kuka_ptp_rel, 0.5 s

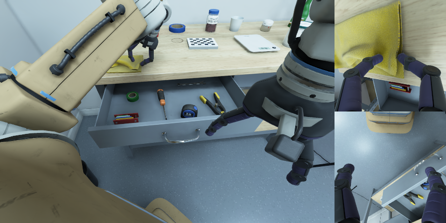R joints 139 -11 -89 87 -84 45 100, 284 12 258, 0 0 -100, 0 100 0, 126, tips 0 -74 146, 0 74 147. L joints 115 -2 113 51 64 54 -26, 486 525 182, -13 47 -87, 54 -70 -46, 26, tips 0 21 146, 0 -21 147. Torso joints 375. Camera 98 51 496, 53 42 -74, 62 -79 0

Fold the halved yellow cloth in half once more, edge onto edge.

L: PTP_REL {A1 -0.13, A2 -0.32, A3 -0.62, A4 0.69, A5 0.14, A6 -0.71, A7 -0.24}
L: GRIP(26.0)
